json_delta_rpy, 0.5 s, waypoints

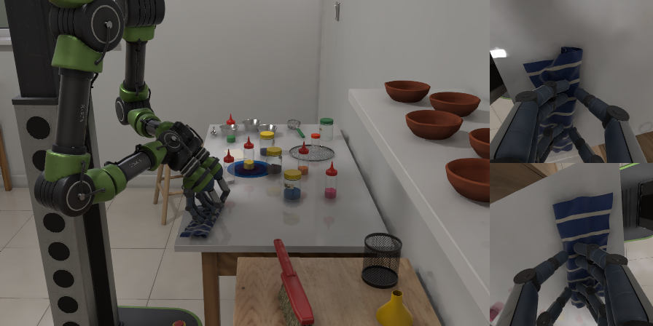R 294 -33 32, 16 1 -99, -97 16 -16, 9, tips 0 -13 146, 12 12 147, -12 13 147. L 310 49 31, 16 2 -99, 98 -16 15, 8, tips 0 13 146, 12 -12 147, -12 -12 147. Base. Camera 507 -1347 728, -7 93 -37, 100 7 -1

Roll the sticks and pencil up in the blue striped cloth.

{"right": {"position": {"x": 7.1, "y": -0.3, "z": -2.4}, "rotation": {"roll": 0.0, "pitch": 0.0, "yaw": -0.5}, "thumb": {"thumb_x": 0.0, "thumb_y": -0.8, "thumb_z": 0.1}, "index": {"index_x": 0.0, "index_y": 0.6, "index_z": 0.1}, "middle": {"middle_x": 0.0, "middle_y": -0.1, "middle_z": 0.0}}, "left": {"position": {"x": 6.3, "y": -1.0, "z": -1.8}, "rotation": {"roll": 0.1, "pitch": -0.8, "yaw": -0.5}, "thumb": {"thumb_x": 0.0, "thumb_y": 0.1, "thumb_z": 0.0}, "index": {"index_x": 0.0, "index_y": -0.1, "index_z": 0.0}, "middle": {"middle_x": 0.0, "middle_y": 0.7, "middle_z": -0.1}}, "base": {"forward": 0.0, "left": 0.3, "turn_left": 0.0}}
